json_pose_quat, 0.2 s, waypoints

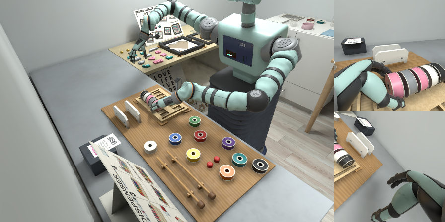R 492 -383 182, 0 0 -100, 100 0 0, 68, tips 13 -1 105, 20 80 105, 6 79 105. L 572 -100 50, 0 -71 -70, -100 0 0, 56, tips 12 -4 105, 20 -73 105, 5 -73 106. Base. Camera 1026 655 704, -44 -65 -62, -80 59 -6
{"right": {"position": [0.492, -0.383, 0.182], "rotation": [0.000, -0.707, -0.707, 0.000], "gripper": 0.068, "thumb": [0.013, -0.001, 0.105], "index": [0.020, 0.080, 0.105], "middle": [0.006, 0.079, 0.105]}, "left": {"position": [0.572, -0.100, 0.050], "rotation": [0.274, 0.651, -0.653, 0.274], "gripper": 0.056, "thumb": [0.012, -0.004, 0.105], "index": [0.020, -0.073, 0.105], "middle": [0.005, -0.073, 0.106]}, "base": [0.000, 0.000, 0.000]}

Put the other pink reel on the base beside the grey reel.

{"right": {"position": [0.492, -0.383, 0.181], "rotation": [-0.002, -0.709, -0.706, 0.001], "gripper": 0.067, "thumb": [0.013, 0.000, 0.105], "middle": [0.006, 0.080, 0.105]}, "left": {"position": [0.571, -0.100, 0.051], "rotation": [0.273, 0.651, -0.653, 0.273], "gripper": 0.062, "thumb": [0.012, -0.002, 0.105], "index": [0.020, -0.076, 0.105], "middle": [0.005, -0.076, 0.106]}, "base": [0.000, -0.001, -0.001]}
